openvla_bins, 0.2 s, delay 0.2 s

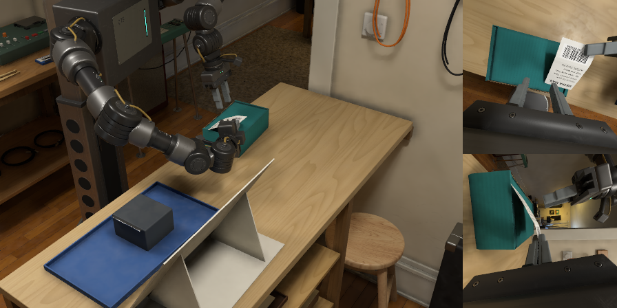R 14 -93 1749, 20 -49 85, -17 -87 -46, 0. L -27 -174 1835, 23 86 45, -48 50 -72, 42. Base. Camera 1879, -1 -83 -56

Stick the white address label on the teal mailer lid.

134 123 140 128 126 126 0 128 128 128 128 128 128 92 128 128 128
